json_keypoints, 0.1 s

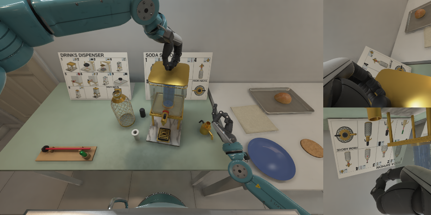R 450 -278 990, 72 -43 55, 65 71 -28, 0, tips 33 78 94, 29 110 121, 5 40 64. L 562 -36 1123, 1 -1 -100, -75 67 -2, 24, tips 15 -26 124, 21 -64 126, 4 -65 125. Base. Head 0 50. Camera 142 0 1369, 64 0 -77, 0 -100 0
{"right": {"points": [363.7, -226.2, 924.7, 443.2, -285.4, 993.0, 456.1, -271.2, 987.4], "thumb": [32.9, 78.2, 94.2], "index": [28.6, 109.7, 121.2], "middle": [5.1, 39.8, 64.0]}, "left": {"points": [559.9, -35.0, 1243.2, 545.4, -21.4, 1122.9, 577.9, -50.4, 1123.6], "thumb": [15.0, -25.9, 124.4], "index": [21.4, -64.1, 125.7], "middle": [3.9, -64.7, 125.2]}, "base": [0.0, 0.0, 0.000], "head": [0.000, 0.874]}

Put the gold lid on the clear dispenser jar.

{"right": {"points": [363.5, -226.0, 924.7, 443.0, -285.3, 993.0, 455.9, -271.1, 987.4], "thumb": [32.9, 78.1, 94.1], "index": [28.9, 109.9, 121.0], "middle": [5.0, 39.9, 63.9]}, "left": {"points": [559.1, -34.9, 1239.4, 549.3, -26.4, 1119.2, 570.7, -45.4, 1119.5], "thumb": [16.4, -44.0, 119.4], "index": [20.5, -52.3, 121.9], "middle": [4.5, -57.9, 122.5]}, "base": [0.0, 0.1, 0.000]}
